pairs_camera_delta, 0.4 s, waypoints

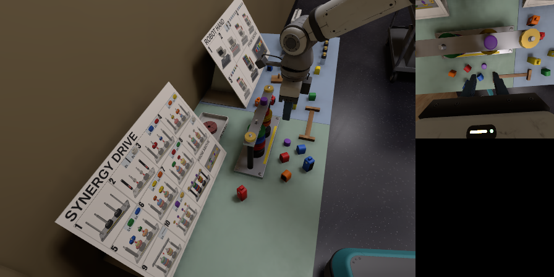R 234 -81 712, 12 67 74, 37 -72 59, 38. Camera 638, -12 -67 -73

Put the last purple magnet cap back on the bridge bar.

position x=+24 y=+77 z=+73 rotation rx=-0.3 ry=+0.2 rz=-0.1
